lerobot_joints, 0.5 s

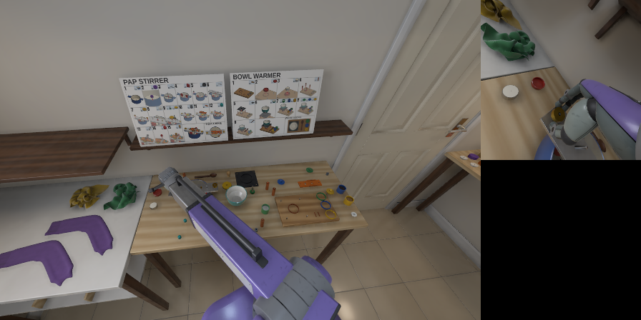R joints -18 81 131 -11 -46 17, 731 209 106, -1 -1 -100, 100 9 -2, 30, tips 15 25 122, 24 70 123, 6 70 122, -8 32 79, -18 32 70. Torso joints 708. Base. Camera 31 136 892, 66 -31 -69, -43 -90 0
{"j1.pos": -17.8, "j2.pos": 80.7, "j3.pos": 131.3, "j4.pos": -10.8, "j5.pos": -45.8, "j6.pos": 17.4, "grip.pos": 32, "thumb_x.pos": 15.1, "thumb_y.pos": 25.1, "thumb_z.pos": 121.7, "index_x.pos": 23.7, "index_y.pos": 70.4, "index_z.pos": 123.2, "middle_x.pos": 6.2, "middle_y.pos": 69.9, "middle_z.pos": 122.3, "ring_x.pos": -8.4, "ring_y.pos": 31.7, "ring_z.pos": 78.6, "little_x.pos": -17.8, "little_y.pos": 32.1, "little_z.pos": 70.5, "t1.pos": 707.7, "forward.pos": 0.0, "left.pos": 0.0, "turn_left.pos": 0.0}

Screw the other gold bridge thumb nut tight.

{"j1.pos": -16.3, "j2.pos": 80.6, "j3.pos": 128.2, "j4.pos": -3.5, "j5.pos": -43.7, "j6.pos": 5.7, "grip.pos": 29, "thumb_x.pos": 15.1, "thumb_y.pos": 27.5, "thumb_z.pos": 122.7, "index_x.pos": 23.7, "index_y.pos": 65.4, "index_z.pos": 123.2, "middle_x.pos": 6.2, "middle_y.pos": 68.0, "middle_z.pos": 122.8, "ring_x.pos": -8.4, "ring_y.pos": 31.0, "ring_z.pos": 77.3, "little_x.pos": -17.5, "little_y.pos": 32.5, "little_z.pos": 70.2, "t1.pos": 707.6, "forward.pos": 0.0, "left.pos": 0.0, "turn_left.pos": 0.0}
